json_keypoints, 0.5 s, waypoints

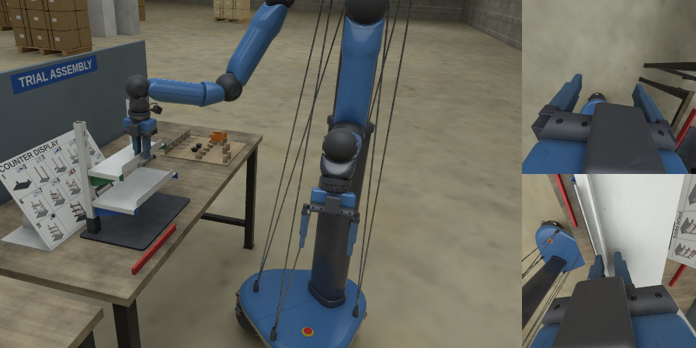R 595 -195 992, 1 -1 -100, 70 -71 1, 22. L 378 513 1007, 24 25 -94, 77 -64 3, 94. Base. Camera 905 1102 1537, -46 -78 -42, -87 49 4
{"right": {"points": [594.6, -193.8, 1112.3, 580.6, -180.3, 992.1, 610.0, -209.9, 992.6]}, "left": {"points": [349.5, 482.7, 1119.9, 422.1, 476.1, 1008.8, 334.6, 549.1, 1005.8]}, "base": [0.0, 0.0, 0.000]}

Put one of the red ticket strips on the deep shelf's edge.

{"right": {"points": [575.9, -166.9, 1157.3, 567.5, -148.0, 1037.3, 596.9, -177.6, 1037.8]}, "left": {"points": [349.3, 482.8, 1120.1, 421.9, 476.1, 1009.0, 334.4, 549.2, 1005.9]}, "base": [-0.1, 0.1, 0.000]}
